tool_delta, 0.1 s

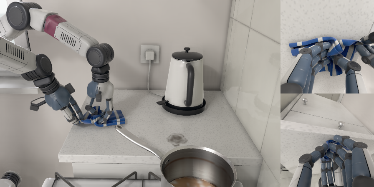R -228 472 816, 36 90 24, -34 -12 93, 0, tips 0 -6 146, 23 24 146, 0 12 148, -23 3 146. L -143 484 855, -5 100 -1, -100 -5 2, 2, tips 0 14 144, 23 -2 145, 0 -6 148, -23 2 145. Camera 1416, 0 41 91, 100 0 0

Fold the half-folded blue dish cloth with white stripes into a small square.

R500500500500500500499t500507497i500499500m500492497r500500500 L500500503500500500498t500494498i500500500m500506497r500501500
